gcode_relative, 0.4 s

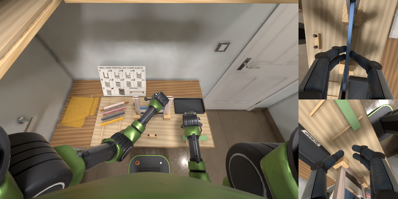R 380 -262 187, 0 0 -100, -86 51 0, 20, tips 0 -19 145, 12 18 147, -12 18 146. L 514 -25 188, -7 21 -98, 100 0 -7, 3, tips 0 10 144, 12 -10 146, -12 -10 146. Base. Head 0 60. Camera 99 -1 1042, 49 0 -87, 0 -100 0

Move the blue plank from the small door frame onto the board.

T1 G91 G1 X0.0 Y0.0 Z0.0 A0.0 B0.0 C0.0 S20.0
T2 G91 G1 X-0.1 Y0.0 Z91.4 A0.0 B0.0 C0.0 S0.0
T2 M100 (index) 0.0 2.4 -0.2
T2 M100 (middle) 0.0 1.0 0.4
